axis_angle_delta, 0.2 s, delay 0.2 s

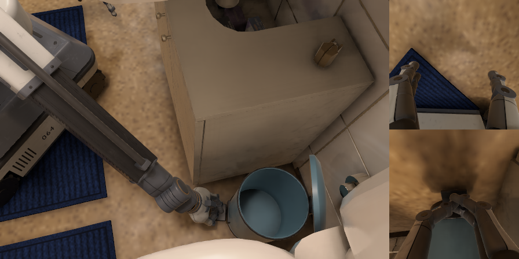R 79 -790 35, 24 -44 -87, 89 46 1, 0, tips 0 0 142, 12 0 144, -12 1 145. L 481 -47 110, 0 0 -100, 0 -100 0, 126, tips 0 75 145, 12 -74 147, -12 -74 147. Camera -79 -795 976, 34 19 -92, 52 -85 1

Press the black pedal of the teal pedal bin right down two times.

right position: 0.0 0.0 2.2; rotation: -0.80 -0.18 0.57 0.1; thumb: 0.0 2.1 -1.5; index: 0.0 -1.7 -1.0; middle: 0.0 -1.8 -1.0
left position: 0.0 0.0 0.0; rotation: -0.93 -0.30 0.22 0.1
